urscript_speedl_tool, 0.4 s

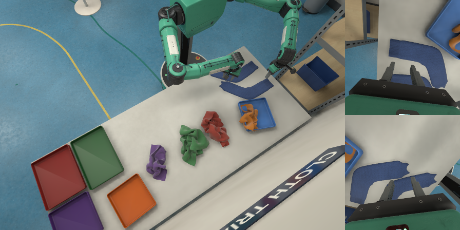R 366 1111 693, 3 100 6, -91 0 40, 47. L 655 1107 707, 0 100 0, -85 0 -53, 44. Base. Camera 2015, -1 94 35, 100 1 0

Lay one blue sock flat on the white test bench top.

speedl(in_tool([-0.007, -0.017, 0.002, 0.00, 0.15, 0.06]), a=5) # right
rq_move(146) # right
speedl(in_tool([0.000, 0.000, 0.000, 0.00, 0.00, 0.00]), a=5) # left
rq_move(153) # left
set_base([0.000, 0.000, 0.000])
